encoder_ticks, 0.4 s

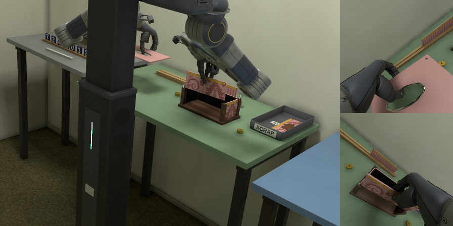R joints 14 49 -86 112 8 -106 78, 408 5 154, 8 -5 -100, 100 -2 9, 0, tips 15 40 123, 24 52 125, 6 53 125, -10 43 56, -22 42 51. L joints 91 55 -79 107 53 -72 7, 450 383 173, 0 -1 -100, -100 0 0, 42, tips 16 -17 124, 24 -74 125, 6 -74 125, -10 -43 56, -22 -42 51. Torso joints 630. Base. Camera -1059 -1070 764, 70 60 -39, 68 -73 10
2206,2606,1066,3322,2140,847,2938,0,15,40,123,24,52,125,6,53,125,-10,43,56,-22,42,51,3080,2671,1151,3269,2655,1232,2132,42,16,-17,124,24,-74,125,6,-74,125,-10,-43,56,-22,-42,51,630,0,0,2048

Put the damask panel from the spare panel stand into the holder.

2220,2596,1050,3325,2128,860,2939,0,22,83,95,17,27,110,4,31,111,-10,44,56,-21,42,51,3079,2672,1152,3269,2655,1230,2133,26,17,-29,122,23,-68,124,6,-68,123,-10,-43,56,-22,-41,51,630,0,0,2048
